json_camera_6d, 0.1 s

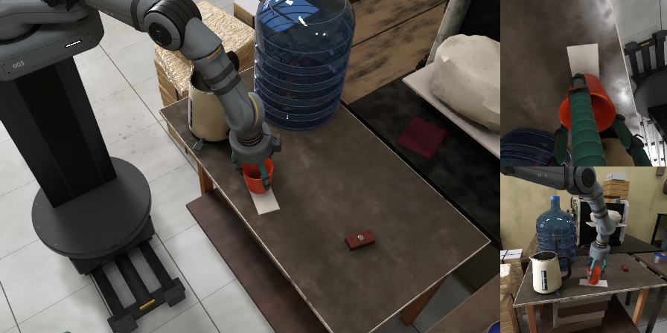R 24 15 1327, 13 45 88, -58 76 -30, 78. Base. Camera 1138, 0 -60 -80
{"arm": {"position": [0.024, 0.015, 1.327], "rotation": [0.806, 0.473, -0.356, -0.579, 0.757, -0.304], "gripper": 0.078}, "base": [0.000, 0.000, 0.000]}

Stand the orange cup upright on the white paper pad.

{"arm": {"position": [0.024, 0.021, 1.333], "rotation": [0.807, 0.471, -0.357, -0.577, 0.758, -0.305], "gripper": 0.068}, "base": [0.000, 0.000, 0.000]}
